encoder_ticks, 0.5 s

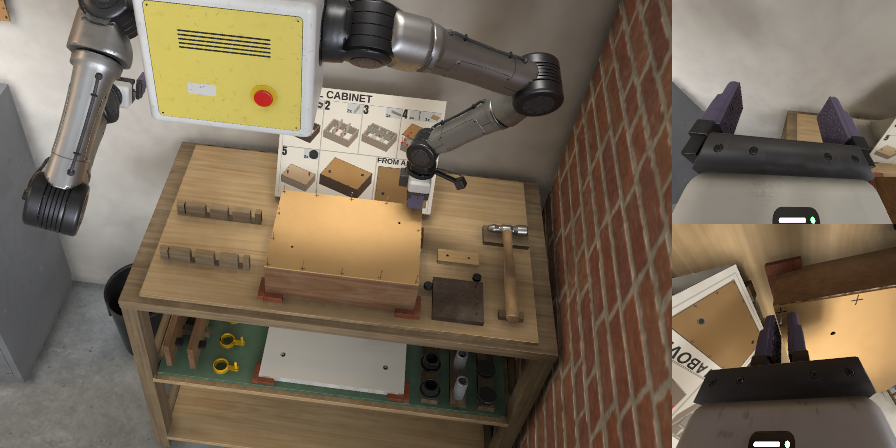R joints 39 69 -110 111 32 -42 -17, 207 -385 147, 0 0 -100, -100 0 0, 12. L joints -54 7 18 140 36 -12 158, 249 342 392, 97 5 -22, 3 -100 -8, 94. Torso joints 611. Base. Camera -1106 -267 1416, 69 4 -73, 11 -99 5
2493,2833,802,3310,2409,1565,1852,12,1435,2126,2258,3645,2457,1914,3841,94,611,0,0,2048

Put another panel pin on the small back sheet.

2490,2927,797,3378,2393,1579,1828,12,1436,2126,2258,3645,2457,1914,3841,94,611,0,0,2048
